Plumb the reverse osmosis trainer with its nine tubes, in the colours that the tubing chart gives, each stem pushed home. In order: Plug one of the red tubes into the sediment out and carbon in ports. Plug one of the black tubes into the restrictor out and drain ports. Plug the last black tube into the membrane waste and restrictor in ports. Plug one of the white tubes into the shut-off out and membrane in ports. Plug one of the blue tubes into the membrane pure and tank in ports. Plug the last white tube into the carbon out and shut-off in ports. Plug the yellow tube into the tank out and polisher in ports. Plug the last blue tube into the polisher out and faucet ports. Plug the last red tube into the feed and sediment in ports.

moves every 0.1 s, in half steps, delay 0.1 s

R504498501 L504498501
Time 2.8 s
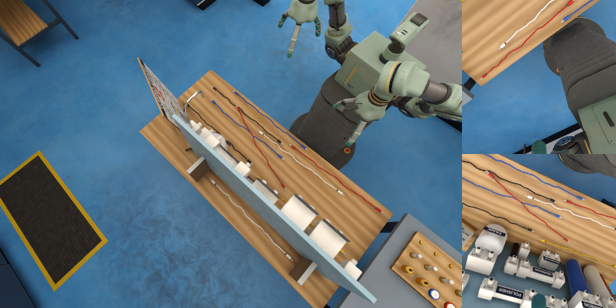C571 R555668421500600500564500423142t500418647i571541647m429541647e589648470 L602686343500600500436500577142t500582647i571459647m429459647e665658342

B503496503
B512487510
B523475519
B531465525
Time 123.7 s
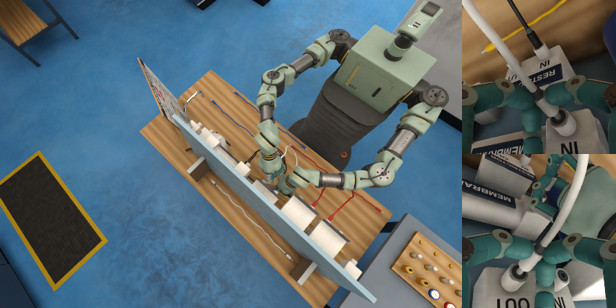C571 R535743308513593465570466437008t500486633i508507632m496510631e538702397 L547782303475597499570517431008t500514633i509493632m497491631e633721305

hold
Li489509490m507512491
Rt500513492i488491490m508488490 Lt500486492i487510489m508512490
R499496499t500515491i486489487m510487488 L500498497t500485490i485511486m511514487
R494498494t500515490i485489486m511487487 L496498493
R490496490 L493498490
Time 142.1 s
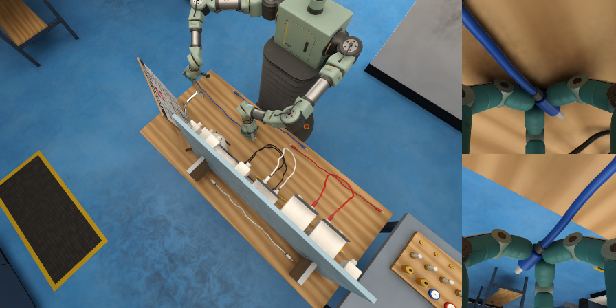C571 R424807485469593520431493428009t500485632i509507631m495509631e454718534 L518827390516596475569507572009t500516631i509492630m495491629e563736374

L503488500
L503480500i492507494m504509495
L503466500t500490495
L503456500
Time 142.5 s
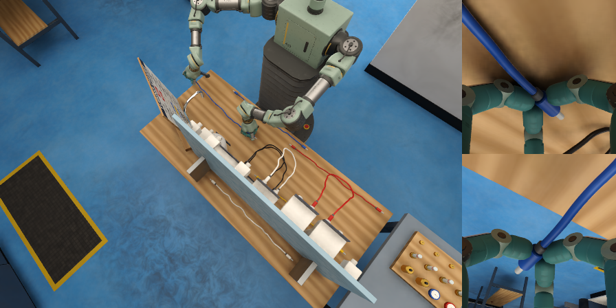C571 R424807485469593520431493428009t500485632i509507631m495509631e454718534 L518825390516596475569507572009t500516632i509492630m495491630e563735374

L503446500
L503442500
L503454500t500489495m505509494
hold
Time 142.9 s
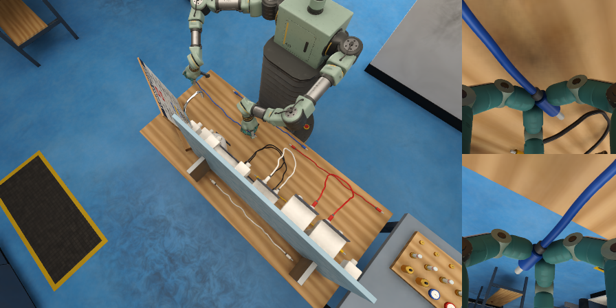C571 R424807485469593520431493428009t500485632i509507631m495509631e454718534 L518817390516596475569507572009t500515632i509492630m495491630e563729371

hold
hold
hold
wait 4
R514484472499488499500 L517484488500512500500
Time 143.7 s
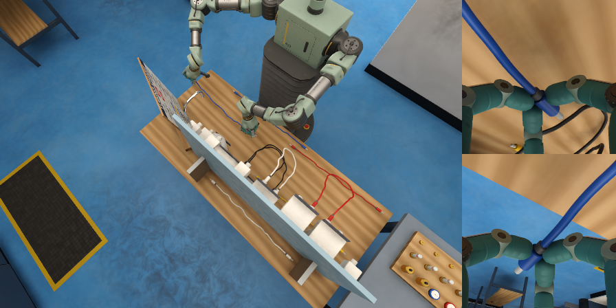C571 R424807485469593520431493428009t500485632i509507631m495509631e454718534 L518815390516596475569507572009t500515632i509492631m495491630e563728371

R525472443497474497500 L529472476501526501500
R537460413494460494500m507490492e491482458 L542460463501538501500
R547452398494454494500e491482452 L547454457504546501500
R552450389494450494500e491482446 L547452457504550501500
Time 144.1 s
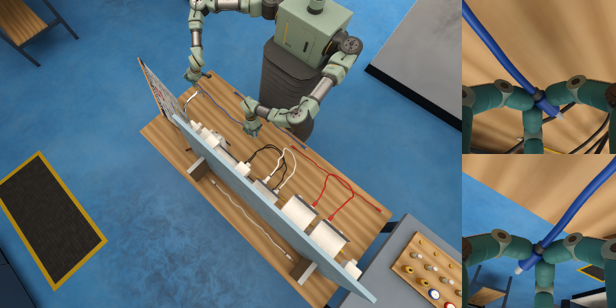C571 R428802474469594513445493417008t500485632i509507631m495509631e453715529 L523811386511596474580507559009t500515632i509492631m495490630e569724365

R556450387493450493500e492484442 L543450458504552501500
R558454389493448493500 L533450463503552503500
R559456390493448493500 L526448467503552503500
R562456393493448493500 L518448470503552503500
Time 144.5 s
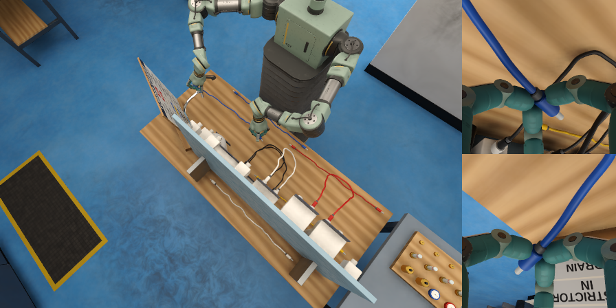C571 R436795455470595501469491405008t500485632i509507631m495509631e452713521 L528803379502596474594507534009t500515632i509492631m495490630e581720358

R565458393493448493500 L512450473503552500500
R568458393493448493500 L504450476503552500500t500488493i490509491m507511492
R569460394493448493500 L497452477503552500500t500489494i491508493m506510493
R573460396493448493500 L488452478503552503500t500488493i490509491m507511492
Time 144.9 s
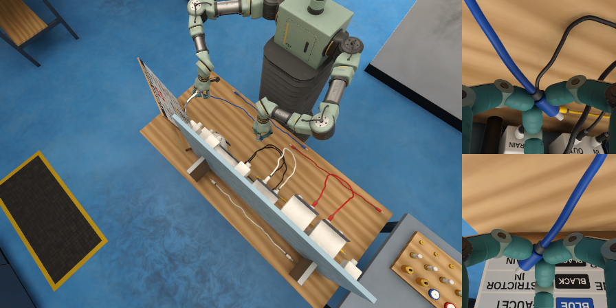C571 R446789438475596489497488401008t500485632i509507631m495509631e452711511 L529796375495597476600507507009t500515632i509492631m495490630e588716354

R578460394493448493500 L483454475503552503500i490509492e534498488
R583460391493448493500 L474456472503552503500t500489494i491509492m506510493
R588460390493448493500 L468458469504552501500
R590462390493448493500 L464462468504552501500
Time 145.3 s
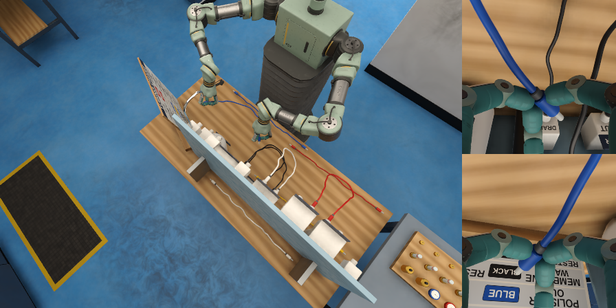C571 R459783421483597480524484404008t500485632i509507631m495509631e453710499 L525789371487597480597508479009t500515632i509492631m495491631e593715352

R590462390493450493500 L458464465503552503500
R593462390493450493500 L456470465503552503500
R593462390491452494500 L456474462503550503500
R595460388491452494500 L454478461503550503500
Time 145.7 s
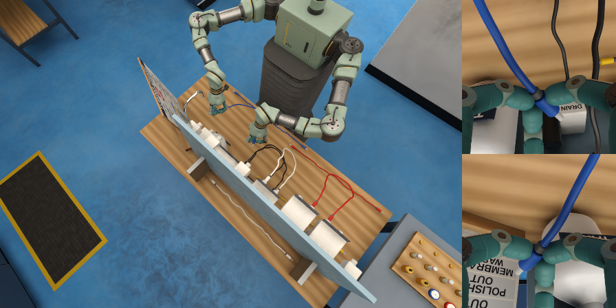C571 R473778403493596473548480415008t500485632i509507631m495509631e456710485 L517785366482597486588510453009t500515633i509492631m495491631e594716352

R592462388493452493500 L453482457503548503500
R583462383493454493500 L446486453503546503500
R569466383494458494500 L441488446503542503500
R542472399496468496500 L443492447501534501500t500488493i490509491m507511492
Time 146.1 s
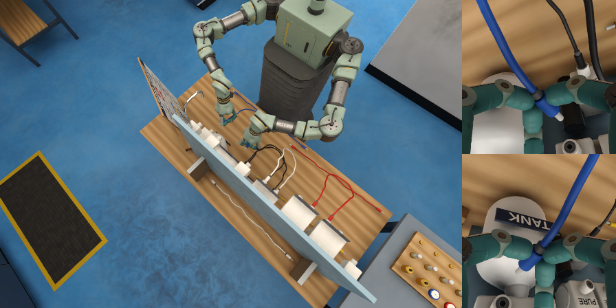C571 R486773384503595470567475430008t500485632i509507631m495509631e463710469 L509782359478597493573512433009t500515633i509492631m495491631e591718353

R517480422496480499500 L450494454501522501500t500487492i488510490m509512490
R504488453496490499500 L467496471t500486491i487511488m510513489
L483496486499506501500t500486492i488510489m509512490
R500496494499498499500 L494496497499502501500t500489494i491508492m506510493
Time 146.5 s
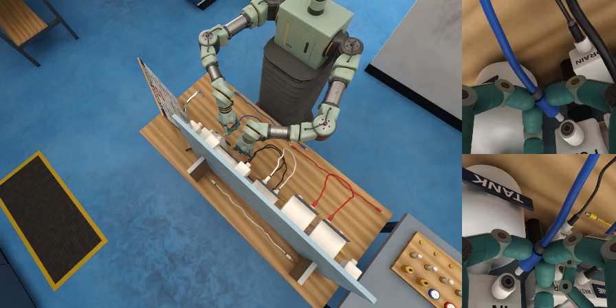C571 R488771374507595469573474437008t500485632i509507631m495509631e468711461 L502782352478597497566513426008t500515632i508492631m496491631e586719355

hold
R501496501500500500500
L501496501
hold
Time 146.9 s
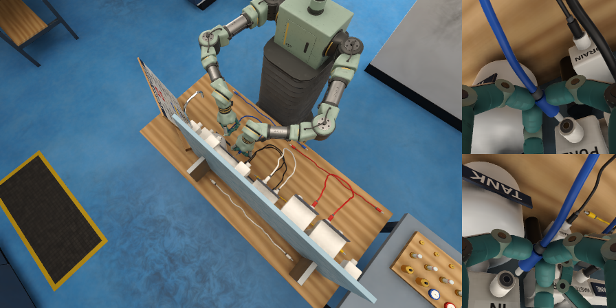C571 R488770373508595469573473437008t500485632i509507631m495509631e468711461 L502782352477597496566513426008t500515633i508492631m496491631e586719355

hold
R499498504 L500496503
R497498506 L499494504
hold
hold
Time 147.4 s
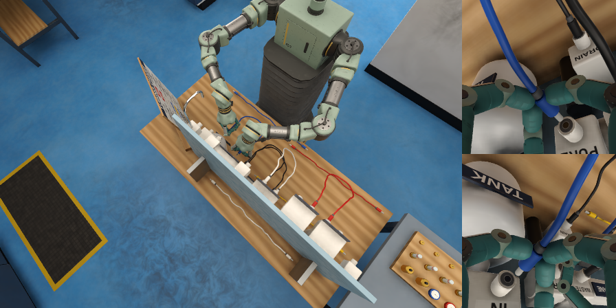C571 R487770373507595469573473437008t500485632i509507631m495509631e468711461 L502782352477597496566513426008t500515633i508492631m496491631e586719355

hold
hold
hold
hold
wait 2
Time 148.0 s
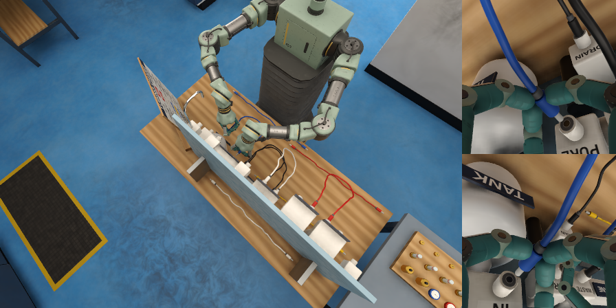C571 R487770374507595469573473437008t500485632i509507631m495509631e468711461 L502782352477597496566513426008t500515633i508492632m496491631e586719355

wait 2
L497498497503498497500
R501496501 L491498494506494494500
R493496496501502499500 L490498493
R486496489503504497500 L490498493
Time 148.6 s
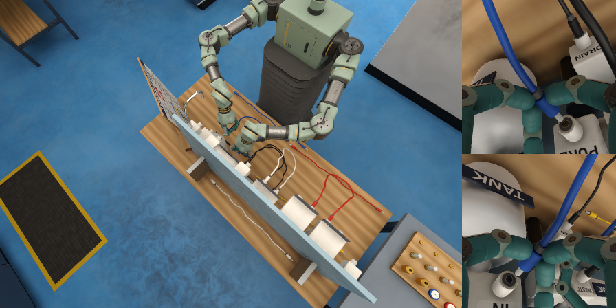C571 R487770373507595469573473437008t500485632i509507631m495509631e468711461 L501782351479598498567513427008t500515633i508492632m496491631e584719356

R484496487 L493498493
R487496490 L494496494
R491498492 L494496494
R493498493 L494496494
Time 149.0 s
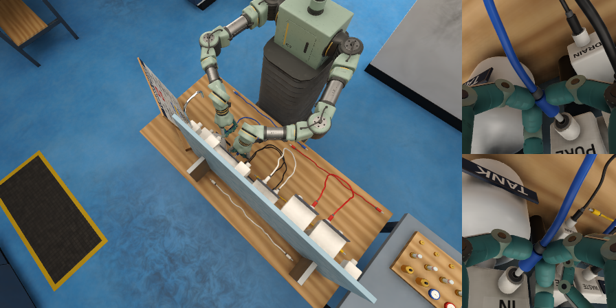C571 R485770371508595470572473436008t500485632i509507631m495509631e470712459 L499782350480598498568513428008t500515633i508492632m496491631e582719357

R494498494 L494496494
hold
R499496501
hold
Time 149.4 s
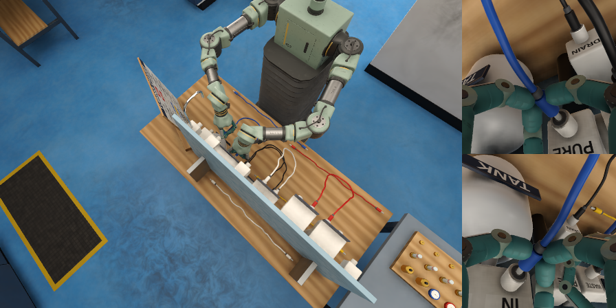C571 R484770370508595470572473436008t500485632i509507631m495509631e470712458 L499782349480598498568513428008t500515633i509492632m496490631e581719357

hold
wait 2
R497496497 L497498497
R491496492 L493496493
R489498489 L489496489
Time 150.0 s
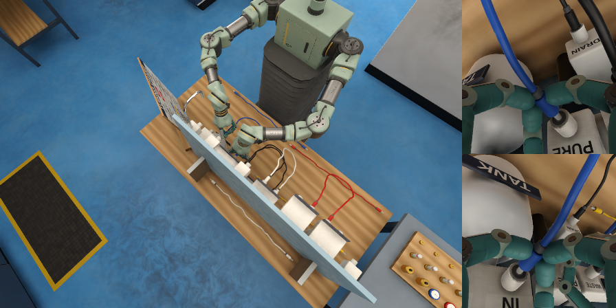C571 R484770370508595470572473436008t500485632i509507631m496509631e470712458 L498782349480598498568513428009t500515633i509492632m496490631e581719358

R487498487t500512493i489491491m508489491 L489496489t500487492i488509490m507512491
R489498489496502504500t500513492i487490489m509488489 L489498489494498506500t500486491i487510488m509513489
R490496490492504509500t500515491i485490487m511487488 L490498490489498511500t500484490i485511487m510513488
R489496489489504511500 L490498487483496514500
